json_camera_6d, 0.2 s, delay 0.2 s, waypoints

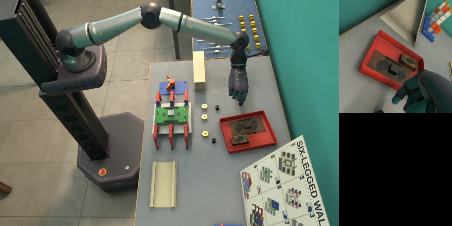R 300 -67 1136, 10 58 81, -4 82 -58, 17, tips 15 24 124, 15 69 126, 7 43 74, -10 40 66, -22 39 60. Base. Camera 972, -12 -57 -81
{"arm": {"position": [0.300, -0.067, 1.136], "rotation": [0.994, -0.025, -0.109, -0.043, 0.815, -0.577], "gripper": 0.017, "thumb": [0.015, 0.024, 0.124], "index": [0.015, 0.069, 0.126], "middle": [0.007, 0.043, 0.074], "ring": [-0.010, 0.040, 0.066], "little": [-0.022, 0.039, 0.060]}, "base": [0.000, 0.000, 0.000]}

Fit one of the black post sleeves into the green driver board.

{"arm": {"position": [0.308, -0.065, 1.142], "rotation": [0.993, -0.021, -0.113, -0.048, 0.818, -0.573], "gripper": 0.017, "thumb": [0.015, 0.025, 0.124], "index": [0.015, 0.069, 0.126], "middle": [0.007, 0.043, 0.074], "ring": [-0.010, 0.041, 0.066], "little": [-0.022, 0.039, 0.060]}, "base": [0.000, 0.001, 0.000]}
